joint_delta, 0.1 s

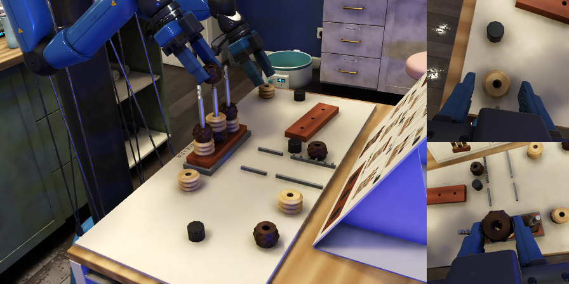R joints -30 0 128 -5 -90 14, 475 -14 207, 57 22 -80, 27 -96 -7, 42. L joints 13 -29 127 -1 -65 2, 370 287 68, 53 14 -84, 26 -97 0, 62. Torso joints 780. Base. Camera 1149 -620 559, -64 58 -50, 70 71 -7

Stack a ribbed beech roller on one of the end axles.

R503493497502511498490
